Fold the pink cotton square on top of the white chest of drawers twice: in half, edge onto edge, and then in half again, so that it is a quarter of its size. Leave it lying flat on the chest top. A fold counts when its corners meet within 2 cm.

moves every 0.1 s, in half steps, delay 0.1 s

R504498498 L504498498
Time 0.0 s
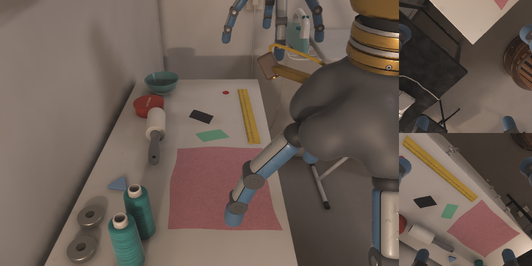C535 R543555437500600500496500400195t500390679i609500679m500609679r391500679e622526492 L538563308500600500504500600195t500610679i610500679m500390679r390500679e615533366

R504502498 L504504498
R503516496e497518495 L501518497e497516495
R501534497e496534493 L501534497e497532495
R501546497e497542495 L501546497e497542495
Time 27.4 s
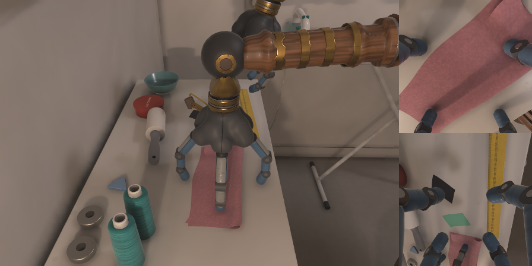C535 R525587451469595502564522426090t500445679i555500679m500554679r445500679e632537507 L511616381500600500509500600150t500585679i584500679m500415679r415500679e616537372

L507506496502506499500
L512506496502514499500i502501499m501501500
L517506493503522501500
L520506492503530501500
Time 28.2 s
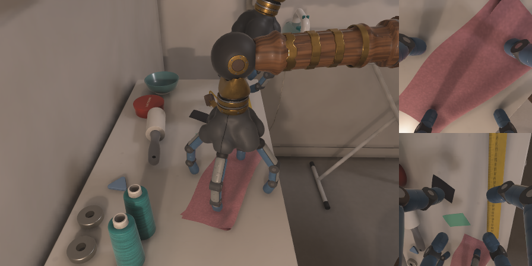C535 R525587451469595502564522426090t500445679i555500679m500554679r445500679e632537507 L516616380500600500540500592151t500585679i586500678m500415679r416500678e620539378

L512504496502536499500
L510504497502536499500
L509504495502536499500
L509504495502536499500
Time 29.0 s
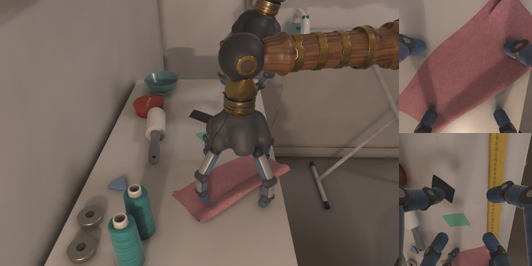C535 R525587451469595502564522426090t500445679i555500679m500554679r445500679e632537507 L518616379499600500581500559150t500585679i586500679m500415679r415500679e623541382

L508506498502536499500
L506506499500536500500
L505506497499536498500
L506506495501536497500
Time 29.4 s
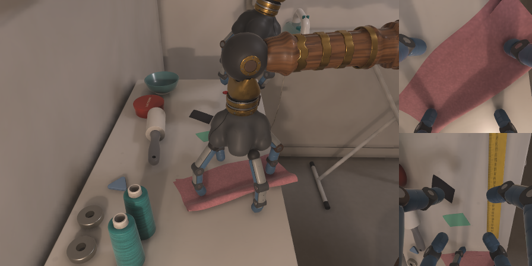C535 R525587451469595502564522426090t500445679i555500679m500554679r445500679e632537507 L519616379499600500594501535149t500585679i586500679m500416679r415500679e625542383

L507506496502536499500
L506506499502536499500e494498492
L505506497501536497500
L504506498499536498500
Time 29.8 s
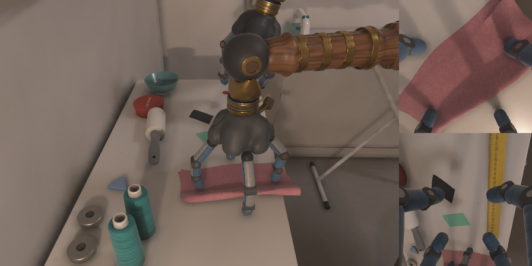C535 R525587451469595502564522426090t500445679i555500679m500554679r445500679e632537507 L520616379499600500600501509149t500585679i586500679m500416679r415500679e625542383

L504506498500532500500
L504506500502524499500
L505500497501516497500m501501500
L505488497
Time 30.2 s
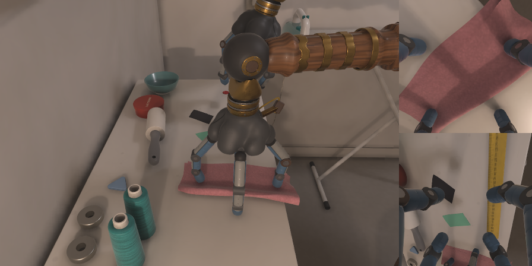C535 R525587451469595502564522426090t500445679i555500679m500554679r445500679e632537507 L520616379499600500599501488149t500585679i586500679m500416679r415500679e625543383

L510476497500504500500t500495500i494500500m500505500r506500500
L516462496501504502500t500489500i488500500m499510500r512500500
L528462497501508506500t500489500i487500500m499511500r513500500
L542470498499516512500t500492500i487500500m499511500r513500500
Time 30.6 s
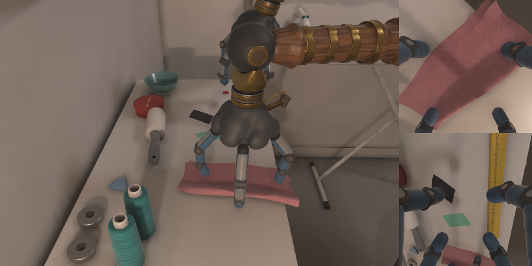C535 R525587451469595502564522426090t500445679i555500679m500554679r445500679e632537507 L522610378498600501599502484136t500577679i578500679m500422679r422500679e627541386

L553480497498524517500t500496500i488500500m500512500r512500500e569520559
L554486499497526520500t500497500i488500500m500512500r512500500
L551492498495526521500t500494500i488500500m500512500r512500500
L548496497495526521500t500489500i488500500m500512500r512500500
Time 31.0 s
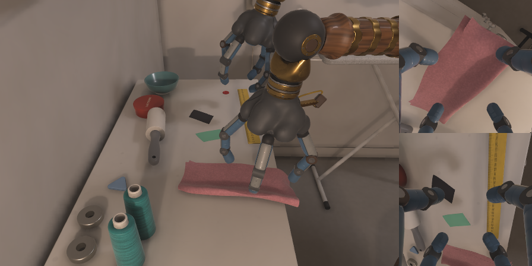C535 R525587451469595502564522426090t500445679i555500679m500554679r445500679e632537507 L532606379484599502593515467116t500571679i564500679m500435679r436500679e643546399

L548496497494526519500t500488500i488500500m500512500r512500500
L548496497492526520500t500488500i488500500m500513500r512500500
L548498497492526520500t500488500i488500500m500513500r512500500e568544518
L548500497491526518500t500488500i489500500m500513500r512500500e568544514
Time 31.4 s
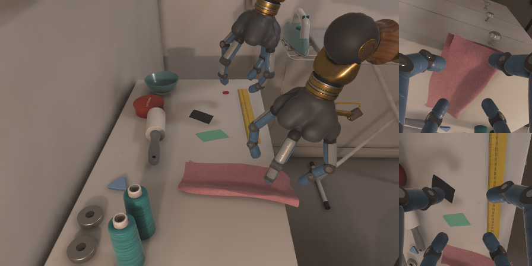C535 R525587451469595502564522426090t500445679i555500679m500554679r445500679e632537507 L542605378469595502580528447088t500557679i550500679m500450679r450500679e660556406

L546500498490524519500t500488500i488500500m500513500r512500500e569550507
L546500498489524522500t500488500i495500500m500506500r505500500e572556499
L539500497490520519500t500488500i495500500m500505500r505500500
L530500498493514513500t500495500i497500500r503500500
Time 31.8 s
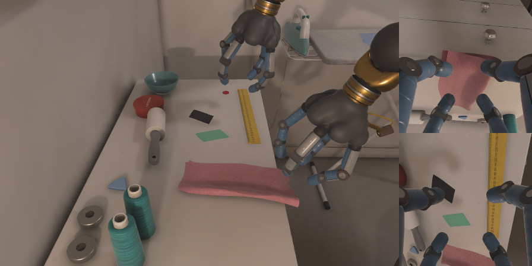C535 R525587451469595502564522426090t500445679i555500679m500554679r445500679e632537507 L552605378454589503563535431060t500542679i539500679m500462679r461500679e678568408

L519500497495510507500i498500500m500503499r502500500
L510500497t500491496i486500495m500515494r514500495
L504500498t500498500i499500500m500501500r501500500
Lt500494498i493500497m500507497r507500497
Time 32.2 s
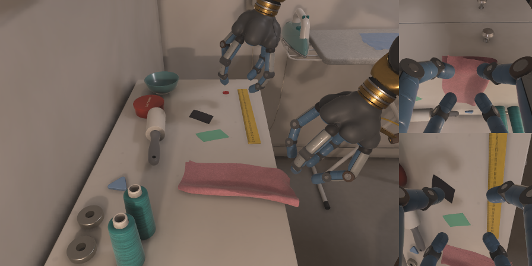C535 R525587451469595502564522426090t500445679i555500679m500554679r445500679e632537507 L555605378450587503557535426044t500534677i532500677m500470677r469500677e685574407

Lt500503502i505500503m500493503r494500503
Li504500502r496500502
Lm500494502r495500502
L501498497
hold
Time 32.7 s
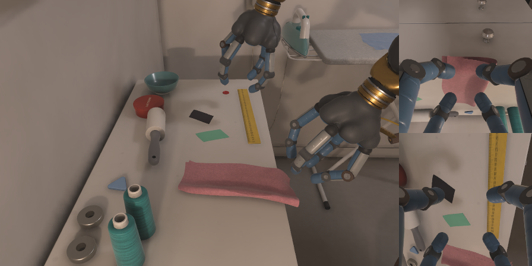C535 R525587451469595502564522426090t500445679i555500679m500554679r445500679e632537507 L555605378450587503558535426050t500535679i535500679m500465679r465500679e685574407

L501500497
hold
hold
L503508496502504508500t500503500i503500500m500498500r497500500
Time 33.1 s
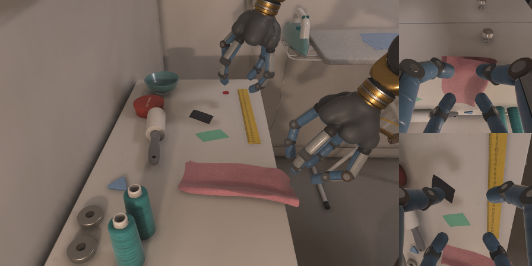C535 R525587451469595502564522426090t500445679i555500679m500554679r445500679e632537507 L555605378450587503558535426051t500535679i535500679m500464679r464500679e685574407

L503520494501508515500t500504500m500497500
L504530491502510521500i503500500r497500500e542554476
L504536491503510528500e556568464
L505538493503506532500e565578452
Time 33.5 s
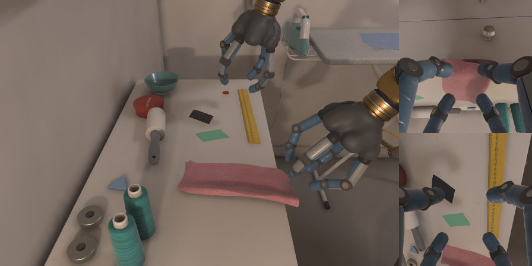C535 R525587451469595502564522426090t500445679i555500679m500554679r445500679e632537507 L554609377442581506550541424057t500539679i538500679m500462679r462500679e691581404

L504538495504504534500e570578443
L499540498504502534500e565574439
L490536498504500534500e553564438
L478524500504500525500e521542455
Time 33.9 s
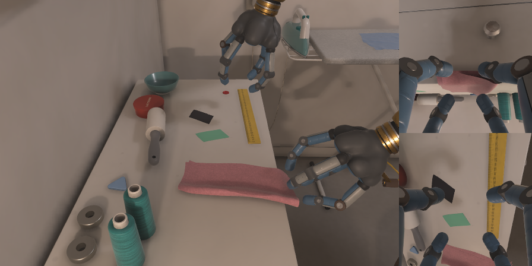C535 R525587451469595502564522426090t500445679i555500679m500554679r445500679e632537507 L554618377424565510536554424058t500539679i539500679m500461679r461500679e706598392

L470512502504500516500e491522475
L471504501502500508500e481510490
L480500501500500504500e482502496
L492498502e488498499
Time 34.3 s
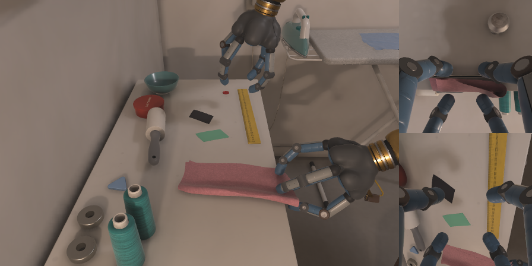C535 R525587451469595502564522426090t500445679i555500679m500554679r445500679e632537507 L547621377416554511528560425058t500539679i539500679m500461679r461500679e707604385

Le494500501
hold
hold
L503496496t500497500i497500500m500503500r503500500
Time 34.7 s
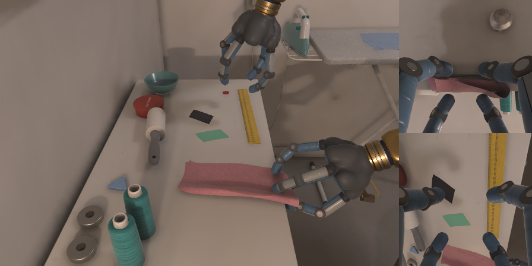C535 R525587451469595502564522426090t500445679i555500679m500554679r445500679e632537507 L546621378416553511528560425058t500539679i539500679m500461679r461500679e707604385

L504494498t500497499i496500499m500503499r503500499
L504492498t500494498i491500497m500508497r508500497
L505492497t500496500i496500500m500504500r504500500
L505492497i496500501m500503501r503500501
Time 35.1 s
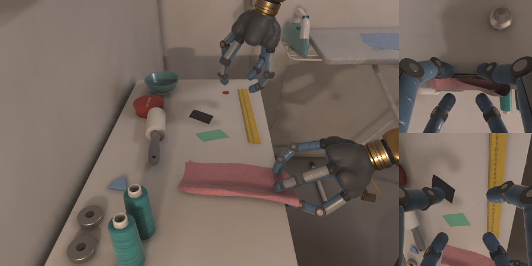C535 R525587451469595502564522426090t500445679i555500679m500554679r445500679e632537507 L546620378416553511528560425052t500536678i535500678m500465678r464500678e707604385

L504492498t500496502i496500502m500503502r503500502
L504492498t500494501m500505501r505500501
L505494497t500493500i494500500m500507500r507500500
L505494497t500494500i494500500
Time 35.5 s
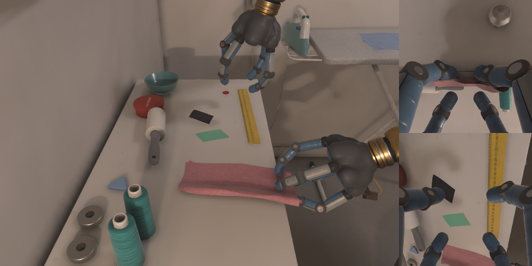C535 R525587451469595502564522426090t500445679i555500679m500554679r445500679e632537507 L547619377416553511528560425042t500531679i530500679m500469679r469500679e707604385

L505494497t500494499i494500499m500508499r508500499
L504492500t500494500i494500500
L504492500t500494500i494500500m500505500r505500500
Lt500495500i495500500m500505500r505500500
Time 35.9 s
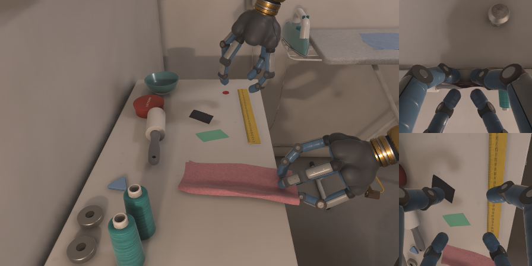C535 R525587451469595502564522426090t500445679i555500679m500554679r445500679e632537507 L548618377416553511528560425026t500523679i523500679m500477679r477500679e707604386

L505498497t500494499i494500499m500504500r505500500
L507496496t500494500i494500500m500505500r505500500
L507494496t500495500i494500500m500505500r505500500
L505494497t500495500i494500500m500505500r505500500
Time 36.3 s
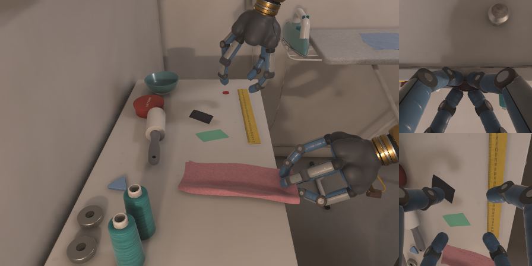C535 R525587451469595502564522426090t500445679i555500679m500554679r445500679e632537507 L548617377416553511528560425014t500516679i517500679m500482679r482500679e708604386

L502494499t500495500i494500499m500505500r505500500
L497484499499500494500t500495500i494500500m500506500r506500500e477480521
L493472499498500488500t500494499i493500499m500506499r507500499e459464538
L487462500499500480500t500492499i491500501m501507499r508501499e437448549
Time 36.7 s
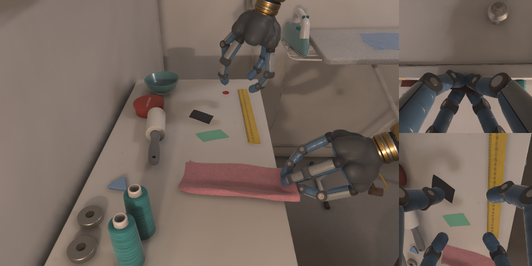C535 R525587451469595502564522426090t500445679i555500679m500554679r445500679e632537507 L549615377417555511529559425006t500512680i513500680m499486680r485499680e707602387

L480458501497500477500t500491499i490500499m501510500r504501498e421434553
L478460500497500477500t500490498i489500497e420430546
L479468500498500479500i490499496m502512497r509502496e428438535
L490482498500500487500t500489494i484499493m502514491r515502493
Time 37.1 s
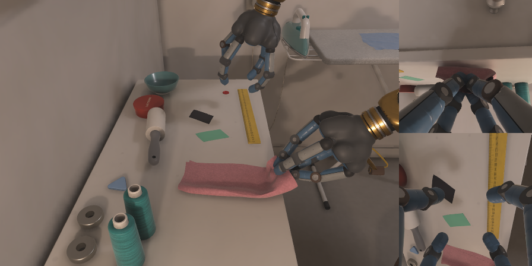C535 R525587451469595502564522426090t500445679i555500679m500554679r445500679e632537507 L545607378427568510538552424004t500510683i511501684m498486684r485498682e693589398

L499492498t500484491i477499489m501520486r521502490
Lt500481490i473499486m502524484r524503487
hold
Lr523503487
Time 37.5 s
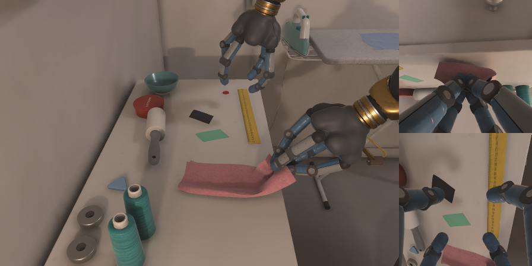C535 R525587451469595502564522426090t500445679i555500679m500554679r445500679e632537507 L543605378431572510541550423002t500510683i510500684m497488682r487497682e687585400

hold
Lm503523486
hold
hold
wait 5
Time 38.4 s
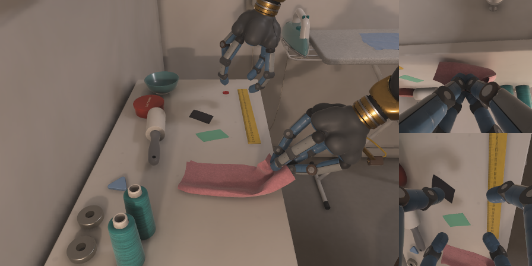C535 R525587451469595502564522426090t500445679i555500679m500554679r445500679e632537507 L543605378431572510541550423002t500509683i510500684m497487682r486497682e687585400

hold
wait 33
L488488499499500494500
L472478503498500488500
L455472505498500483500
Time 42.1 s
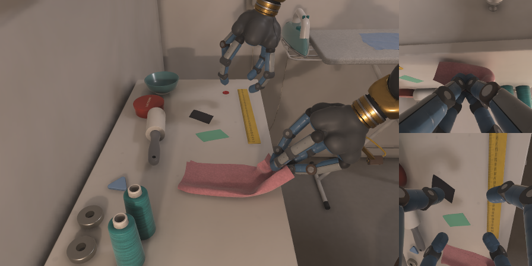C535 R525587451469595502564522426090t500445679i555500679m500554679r445500679e632537507 L542605378432573510542549423002t500509683i510500684m497487682r486497682e685583401

L440472507496500480500e404428510
L434478508497500477500e396424500
L432486509498500479500e397430489
L429494508499500480500e399438476
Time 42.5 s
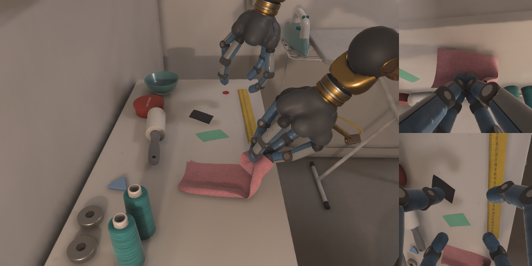C535 R525587451469595502564522426090t500445679i555500679m500554679r445500679e632537507 L530600380445583507549539422002t500509683i510500684m497487682r486497682e666569403

L429498508499500480500e401442466
L432506509498500483500e403448458
L435514509498502483500e410454450
L439518509499502485500e413458442
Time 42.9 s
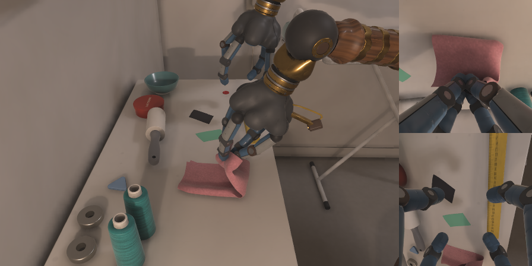C535 R525587451469595502564522426090t500445679i555500679m500554679r445500679e632537507 L514601382459591505554529421002t500509683i510500684m497487682r486497682e644555397

L443520507500500487500
L452524507501500488500
L462526504502500490500
L473520505502500495500
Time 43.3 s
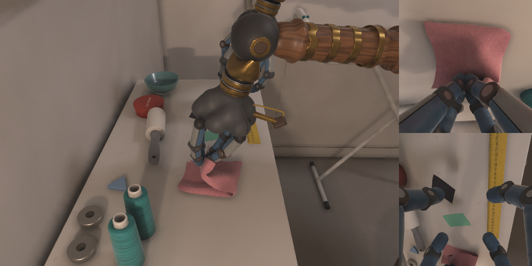C535 R525587451469595502564522426090t500445679i555500679m500554679r445500679e632537507 L501606384471596503557520421002t500509683i510500684m497487682r486497682e627546383

L486514503501500497500
L496506502502500499500
hold
L504500498
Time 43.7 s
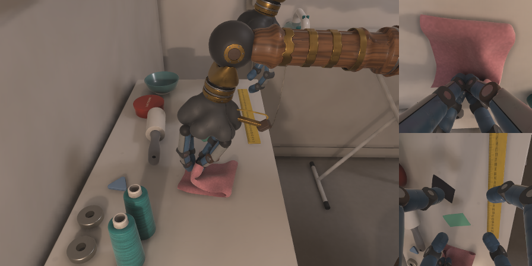C535 R525587451469595502564522426090t500445679i555500679m500554679r445500679e632537508 L496609385475597503558518421003t500509683i510500684m497487682r486497682e620543376

hold
hold
hold
hold
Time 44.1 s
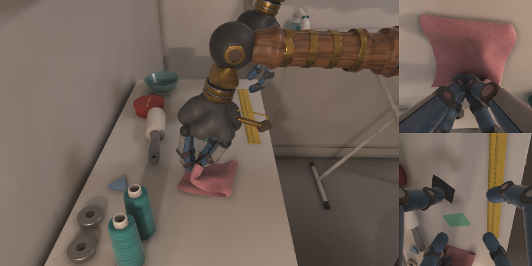C535 R525587451469595502564522426090t500445679i555500679m500554679r445500679e632537508 L496610385474597504558519421003t500509683i510500684m497487682r486497682e620544376

hold
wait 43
Lt500487492i480500490m503519488r519503489
Lt500500495i495500495m503504494r505503494
Lt500511497i510500498m503489499r493504497
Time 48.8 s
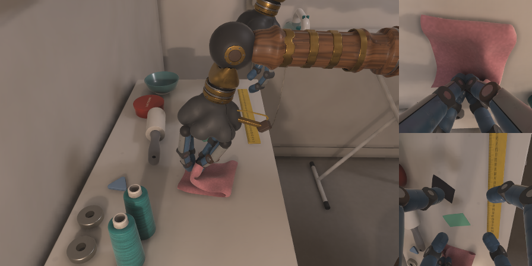C535 R525587451469595502564522426090t500445679i555500679m500554679r445500679e632537508 L496610385474597504558519421003t500509683i510500684m497487682r486496682e620544376

Lt500514497i514500497m503486500r490503497
Lt500512498i515500495m502488499r488502499
Lt500507499i510500497m501495498r492500500
Lt500502500i504500499r497500501
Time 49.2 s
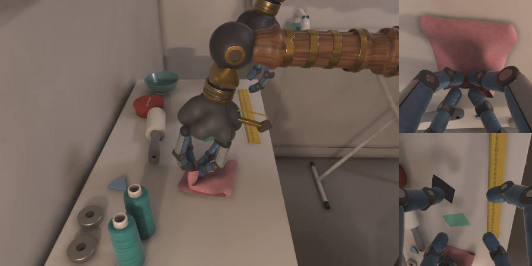C535 R525587451469595502564522426090t500445679i555500679m500554679r445500679e632537508 L496610385474597504558519421026t500522679i520500680m500476680r479500678e620544376

Lt500502501i502500501m500499500r499500501
L504490498t500507500i506500500m500494500r494500500
L504482498t500509500i509500500m500491501r491500500
L501472497
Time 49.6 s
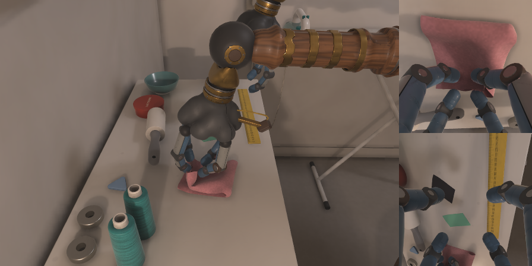C535 R525587451469595502564522426090t500445679i555500679m500554679r445500679e632537508 L496609385474597504558519421032t500526679i526500679m500474679r475500679e620544376

L498468496
L491478491501500502500
L482498482500500504500
L479514477501500506500
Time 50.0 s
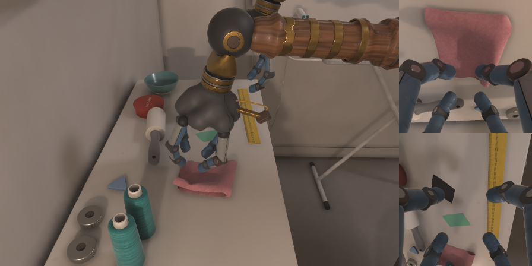C535 R525587451469595502564522426090t500445679i555500679m500554679r445500679e632537508 L495604385474596504558519421047t500533679i533500679m500467679r467500679e619541375

L481522476502500508500
L489528483
L499532494
L505528497
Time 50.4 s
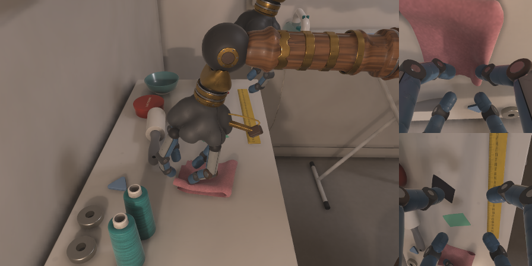C535 R525587451469595502564522426090t500445679i555500679m500554679r445500679e632537508 L490609381470595504557522421047t500533679i534500679m500467679r466500679e617543371

L505518497
L504508498
L504502498
hold
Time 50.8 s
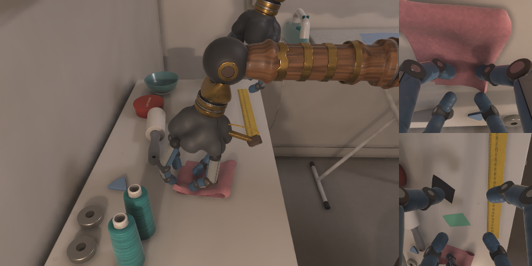C535 R525587451469595502564522426090t500445679i555500679m500554679r445500679e632537508 L490613381469595504557522421047t500533679i533500679m500467679r466500679e617546371

Lt500501500
Li501500500m500499499r499500500
L504492498t500508500i507500500m500494499r494500500e491488491
L505480497t500515500i515500500m500488500r488500500e494484497
L507464496t500519500i517500500m500485500r485500500e496484500
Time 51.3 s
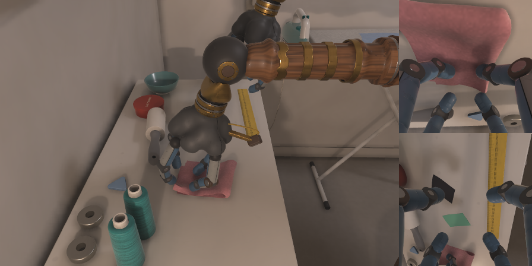C535 R525587451469595502564522426090t500445679i555500679m500554679r445500679e632537508 L490613381470595504557522421053t500537679i536500679m500464678r464500679e617545371

L510454497t500511500i511500500e499482503
L517450493501500502500t500503500
L525450487501500506500
L535450481500500509500
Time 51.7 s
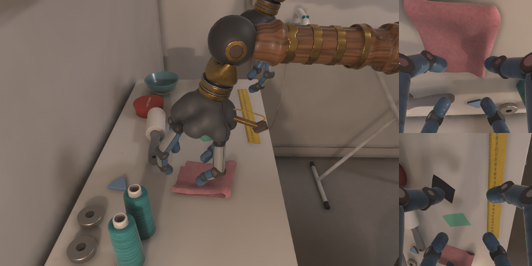C535 R525587451469595502564522426090t500445679i555500679m500554679r445500679e632537508 L493603380468595505557523421080t500551679i550500679m500451679r451500679e619542376

L546450476500500509500
L554452469501500511500e546512548
L562454463500500509500
L566456458499500507500
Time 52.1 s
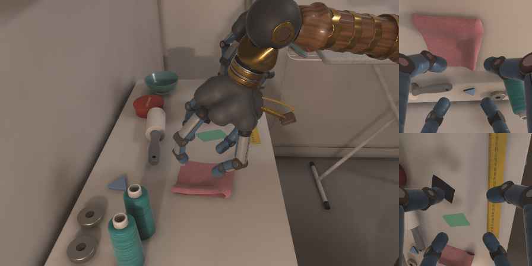C535 R525587451469595502564522426090t500445679i555500679m500554679r445500679e632537508 L503592375460591507554529421079t500550679i550500679m500451679r450500679e631546388

L567458456499500507500
L569464450500498504500e533512524
L571468447499498503500e529508521
L573474446499500503500e527510517
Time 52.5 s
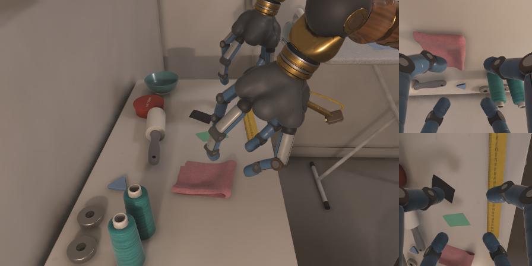C535 R525587451469595502564522426090t500445679i555500679m500554679r445500679e632537507 L518583365455589507553533422079t500550679i550500679m500451679r450500679e642550397

L573482446
L563488451500500500500
L548494461
L528498476
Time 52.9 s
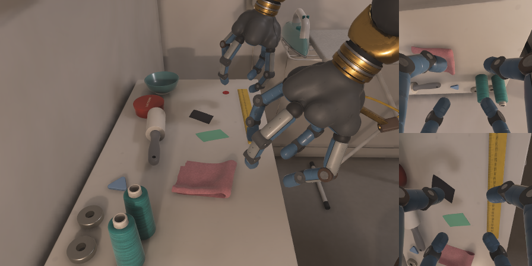C535 R525587451469595502564522426090t500445679i555500679m500554679r445500679e632537507 L532579354452588507551534421079t500550679i550500679m500451679r450500679e648553400

L511500490
hold
hold
R501498497t500499500i501500500m500501500r499500500 L494500505505494497500t500499500i499500500m500501500r502500500
